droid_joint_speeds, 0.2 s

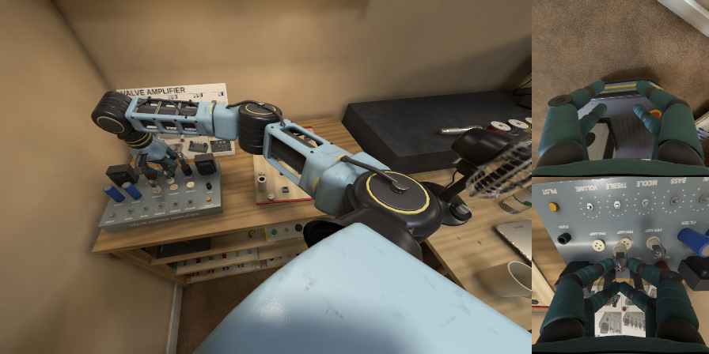R joints 84 17 -79 63 70 -95 -7, 606 -121 977, 14 -13 -98, 63 78 -1, 14, tips 18 -15 130, 19 16 130, -19 4 128, -19 -6 128. L joints -1 30 -87 42 -152 13 50, 51 317 417, -10 0 -99, 98 -17 -10, 40, tips 19 28 131, 19 -28 131, -19 -28 131, -19 27 131. Torso joints 702. Base. Head -47 50. Camera 106 -55 1398, 44 -47 -77, -73 -68 0

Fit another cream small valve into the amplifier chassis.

[-0.08, -0.08, -0.01, -0.16, -0.06, 0.16, -0.14, 1.00, 0.000, 0.000, 0.000, 0.000, 0.000, 0.000, 0.000, 0.000, 0.000, 0.000, 0.000, 0.000, 0.00, 0.00, 0.00, 0.00, 0.00, 0.00, 0.00, 0.64, 0.000, 0.000, 0.000, 0.000, 0.000, 0.000, 0.000, 0.000, 0.000, 0.000, 0.000, 0.000, 0.000, 0.000, 0.000, 0.00, 0.00, 0.00]
